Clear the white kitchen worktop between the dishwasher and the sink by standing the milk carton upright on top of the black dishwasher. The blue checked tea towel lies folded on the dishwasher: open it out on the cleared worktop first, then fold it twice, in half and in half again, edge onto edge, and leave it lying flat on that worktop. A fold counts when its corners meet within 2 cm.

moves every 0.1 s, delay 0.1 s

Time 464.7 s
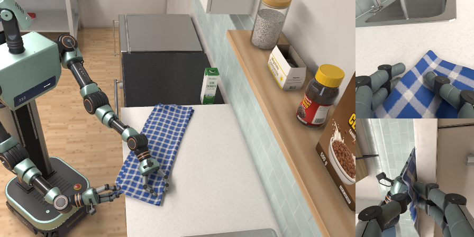C543 R464823474595483525517599504000t500491646i512506648m488506648e346814506 L510818472548545425412525460028t500523646i512479647m488477647e427787574

L496500500502500496500t500495500i500506500m500505500
L496500500503500495500t500495500i500506500m500505500
L496500499503500494500t500495500i500506500m500505500
L496500499503500494500t500495500i500506500m500506500
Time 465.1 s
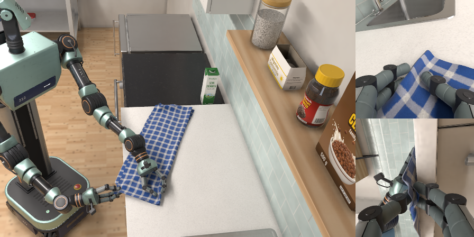C543 R464823474595483525517599504000t500491646i512506648m488506648e346814506 L509818472551545426414532461015t500517645i512486647m488483647e425789574

L496500500502500494500t500495500i500506500m500506500
L497500500502500495500t500496500i500506499m500506499
Lt500495500i500506499m500506499
L499499501t500495500i500506499m500506499
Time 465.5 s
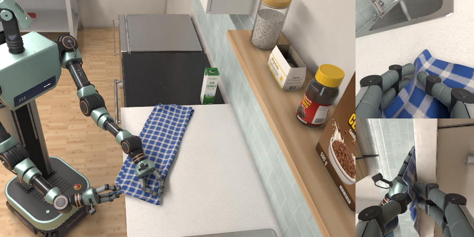C543 R464823474595483525517599504000t500491646i512506648m488506648e346814506 L507819471554543428417540462004t500511645i512493647m488489647e422790573

L499498501t500495500i500505500m500505500
L499497501t500494500i500505500m500506500
L499497501t500499499m500507499
L499496501m500508499
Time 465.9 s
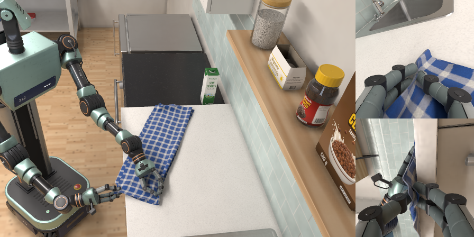C543 R465823474595483525517599504000t500491646i512506648m488506648e346814506 L507818471554543428417540462000t500510647i512496648m488491648e422790573

L499494501m500508499
L499493501t500491497i500506498m500505498
L499492501t500484494i500510495m500508495
L499491502t500478490i500515492m500512492
